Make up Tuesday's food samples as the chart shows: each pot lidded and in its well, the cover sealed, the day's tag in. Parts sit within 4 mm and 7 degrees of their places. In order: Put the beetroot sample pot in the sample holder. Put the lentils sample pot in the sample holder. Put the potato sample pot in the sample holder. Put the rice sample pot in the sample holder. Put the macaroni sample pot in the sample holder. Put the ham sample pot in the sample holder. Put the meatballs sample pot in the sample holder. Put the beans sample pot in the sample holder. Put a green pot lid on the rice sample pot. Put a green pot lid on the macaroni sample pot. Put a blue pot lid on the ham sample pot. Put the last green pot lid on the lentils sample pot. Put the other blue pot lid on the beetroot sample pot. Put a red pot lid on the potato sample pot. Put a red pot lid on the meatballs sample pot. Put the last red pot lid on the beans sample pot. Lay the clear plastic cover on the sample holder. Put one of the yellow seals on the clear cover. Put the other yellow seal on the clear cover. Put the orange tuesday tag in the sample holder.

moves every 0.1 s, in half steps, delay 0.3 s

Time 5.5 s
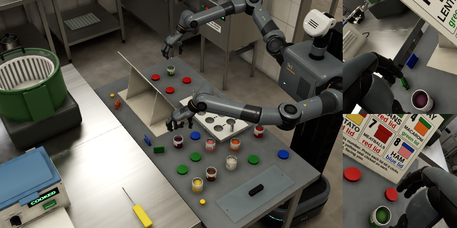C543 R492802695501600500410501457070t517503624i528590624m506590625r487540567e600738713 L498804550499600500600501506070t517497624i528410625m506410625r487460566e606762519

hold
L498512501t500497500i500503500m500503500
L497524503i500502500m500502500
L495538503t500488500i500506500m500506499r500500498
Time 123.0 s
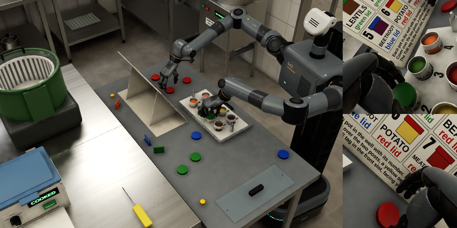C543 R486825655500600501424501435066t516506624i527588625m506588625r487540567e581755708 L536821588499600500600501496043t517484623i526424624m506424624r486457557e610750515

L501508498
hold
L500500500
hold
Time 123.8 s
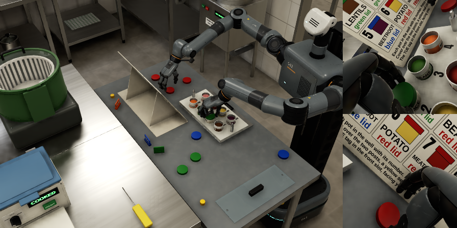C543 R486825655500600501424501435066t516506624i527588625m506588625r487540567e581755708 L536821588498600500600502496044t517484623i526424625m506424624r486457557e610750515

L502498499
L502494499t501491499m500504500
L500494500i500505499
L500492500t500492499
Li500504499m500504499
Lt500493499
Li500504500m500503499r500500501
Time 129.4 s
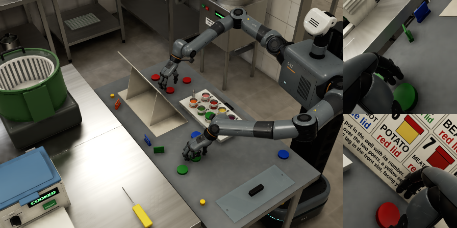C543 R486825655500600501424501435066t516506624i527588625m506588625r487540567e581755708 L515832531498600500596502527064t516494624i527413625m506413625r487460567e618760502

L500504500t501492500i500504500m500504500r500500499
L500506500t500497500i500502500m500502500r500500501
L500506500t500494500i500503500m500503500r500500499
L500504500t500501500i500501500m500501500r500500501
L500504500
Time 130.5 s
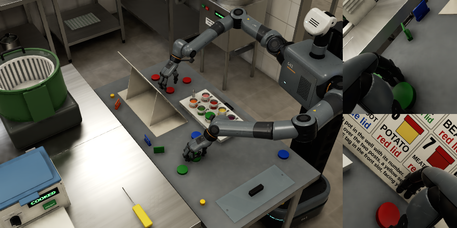C543 R486825655500600501424501435066t516506624i527588625m506588625r487540567e581755708 L515834532498600500596502527056t517490624i527417625m506417625r487460567e618761502

Lt500495500i500505500m500504500
Lm500505500
Li500505500m500505500
Lt500496500i500505500m500505500
Lt500496500
Lt500496500
Lt501492499i500503499m500503499r500500499
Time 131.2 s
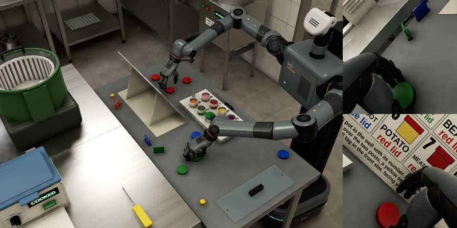C543 R486825655500600501424501435066t516506624i527588625m506588625r487540567e581755708 L515834532498600500596502527049t517486624i526421625m506421625r487460567e618761502

Lt501482497i499508499m500508498r500500497
Lt502477495i499510498m500510497
Lt501481497i499509499r500500497
Lt501483497i499510498r500500497
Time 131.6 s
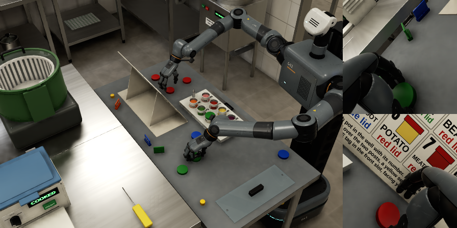C543 R486825655500600501424501435066t516506624i527588625m506588625r487540567e581755708 L515834531498600500596502527044t517485624i526424624m506423625r487460567e618761502

Lt501485498i499509499m500509498r500500497
Lt501487498i499507499m500507498r500500497
Re502508501 L502492499t501490499i500506500m500506499r500500497
L502476499t501490499
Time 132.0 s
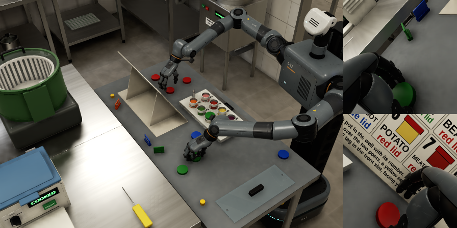C543 R486825655500600501424501435066t516506624i527588625m506588625r487540567e581755708 L515834531498600500596502527043t516483623i526424624m506424624r487460563e618761502

L502456499t501491499r500499497
L500436500t501491499i500505499m500505499
L502428506t501492499i500504499r500499498
L501424520500502500500t501493499m500504499r500499499
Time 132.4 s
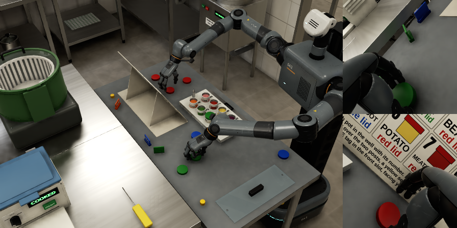C543 R485826655500600501424501435066t516506624i527588625m506588625r487540567e581756708 L515830531498600500596502527043t516484623i526424625m506424625r487460560e619761502

L500436541500506500500t501492499r500499499
L498460563500508500500t501491499
L498482581499510498500t501489499i500505499m500505499
L500496587499512498500
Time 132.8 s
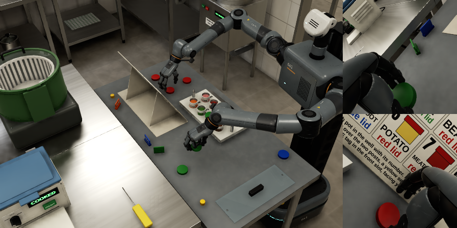C543 R486825655500600501424501435066t516506624i527588625m506588625r487540567e581756708 L516815534498600500596502526044t517485623i526424625m506424625r487458557e620754501

L500498587500512500500
L502498586500510500500
L502498586502510499500
L502500586502512501500
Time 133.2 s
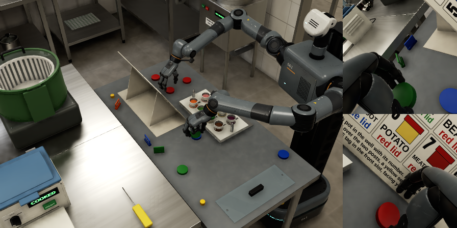C543 R485826655500600501424501435066t516506624i527588625m506588625r487540567e581756708 L515812551499600500598501519044t517484623i526424624m506424624r486458557e616751507

L501502584501512502500
L499502585500510500500
L499500583500510500500
L503500584500512500500
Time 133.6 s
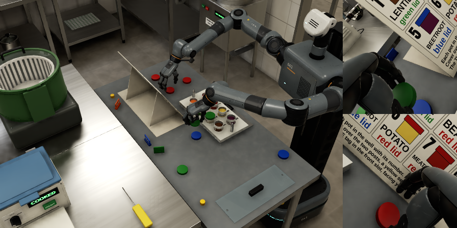C543 R486825655500600501424501435066t516506624i527588625m506588625r487540567e581756708 L516812570498600501599502510043t517484623i526424624m506424625r486458557e610751514

L503500584500512500500
L502500586501510502500
L502500586501510502500
L501500584500510500500
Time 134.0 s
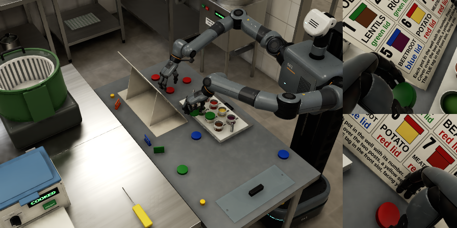C543 R486825655500600501424501435066t516506624i527588625m506588625r487540567e581756708 L516812588499600500600501502043t517484623i526424624m506424625r486458557e605752524

L502500580500512500500
L502500572501512502500
L502504557501508502500
L501512537
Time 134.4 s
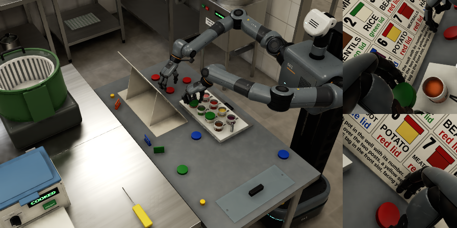C543 R486825655500600501424501435066t516506624i527588625m506588625r487540567e581756708 L516812606499600500600501495043t517484623i526424624m506424625r486458557e601752537

L501518520
L502520508
L502516499
L501510498
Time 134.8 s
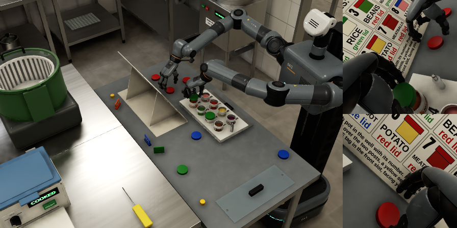C543 R486825655500600501424501435066t516506624i527588625m506588625r487540567e581756708 L516814617498600500599502490043t517484623i526424624m506424625r486458557e599754546

L499506498
hold
hold
hold
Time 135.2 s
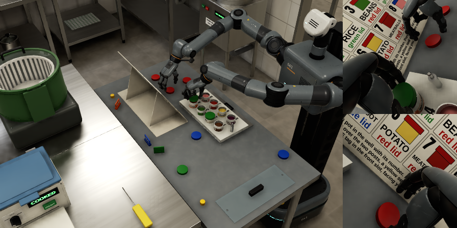C543 R486825655500600501424501435066t516506624i527588625m506588625r487540567e581756708 L517817618498600501599502490043t517484623i526424624m506424625r486458557e599755547

L501500498
L501504496
L499508496
L499508498
L500506500
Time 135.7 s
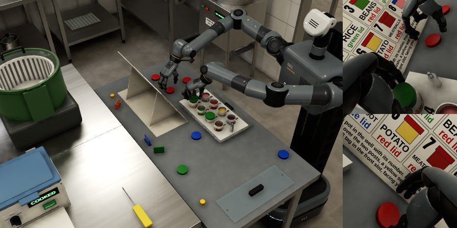C543 R486825655500600501424501435066t516506624i527588625m506588625r487540567e581756708 L517817618498600501599502490043t517484623i526424624m506424625r486458557e599756547

L500504500
L500504500
L500504500
L500504500
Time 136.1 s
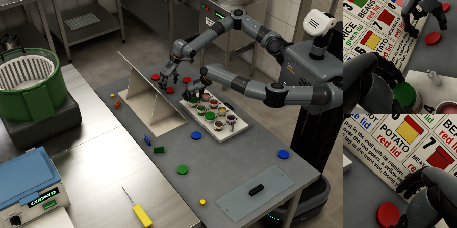C543 R486825655500600501424501435066t516506624i527588625m506588625r487540567e581756708 L516819617498600501599502490043t517484623i526424624m506424625r486458557e599756546

L500506500
L500508500
L502508499
L502510499
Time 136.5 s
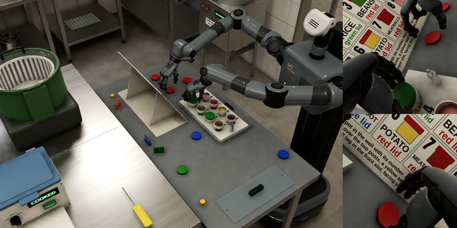C543 R486825655500600501424501435066t516506624i527588625m506588625r487540567e581756708 L516819617498600501599502490043t517484623i526424624m506424625r486458557e599757547

L500510500
L500510500
hold
L501504498
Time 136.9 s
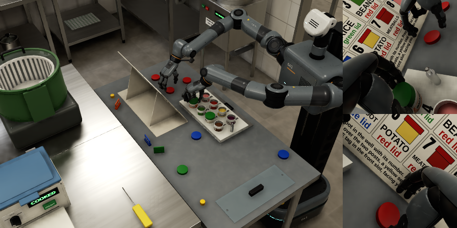C543 R486825655500600501424501435066t516506624i527588625m506588625r487540567e581756708 L517821617498600501599502490043t517484623i526424624m506424625r486458557e599757547

L501506498
L500508500
hold
hold
